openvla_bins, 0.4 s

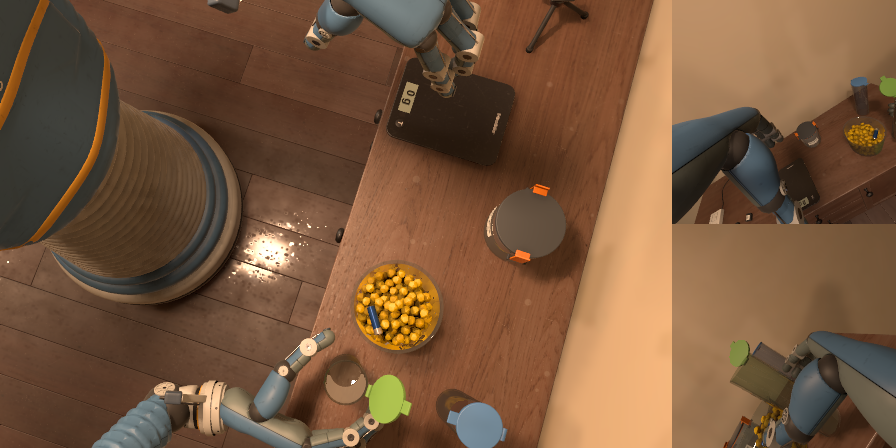R 21 252 1019, 79 -60 8, 61 78 -13, 116, tips 27 3 198, 37 145 199, 7 145 200, -22 147 194. L 61 -217 805, 1 16 99, -95 -30 6, 154, tips 26 17 196, 37 -167 198, 7 -168 200, -22 -169 194. Camera 1159, -1 -16 -99

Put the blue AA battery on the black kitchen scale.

125 130 128 128 128 128 193 128 128 128 128 128 128 128 128 128 128 128 128 128 128 128 128 128 128 255 128 128 128 128 128 128 128 128 128 128 128 128
